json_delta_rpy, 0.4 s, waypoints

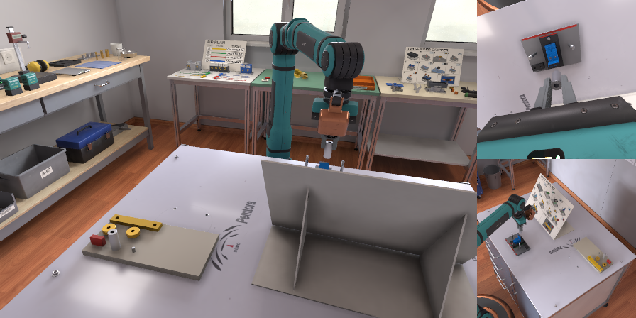R 545 225 154, 1 -1 -100, -2 100 -1, 19. Base. Camera 1367 232 520, -84 -28 -47, -31 95 0

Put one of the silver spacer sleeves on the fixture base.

{"arm": {"position": {"x": -43.8, "y": 47.8, "z": -12.7}, "rotation": {"roll": 0.5, "pitch": 0.3, "yaw": 0.0}, "grip": 0.08}}
